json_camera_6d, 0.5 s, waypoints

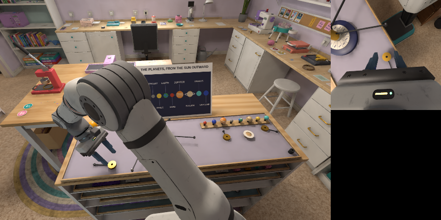R -232 190 642, 47 75 46, -35 64 -69, 46. Base. Camera 658, 0 -74 -67
{"arm": {"position": [-0.232, 0.190, 0.642], "rotation": [0.811, -0.166, -0.562, -0.348, 0.636, -0.689], "gripper": 0.046}, "base": [0.000, 0.000, 0.000]}

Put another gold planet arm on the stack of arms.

{"arm": {"position": [-0.234, 0.233, 0.683], "rotation": [0.811, -0.168, -0.560, -0.345, 0.636, -0.690], "gripper": 0.046}, "base": [0.000, 0.000, 0.000]}
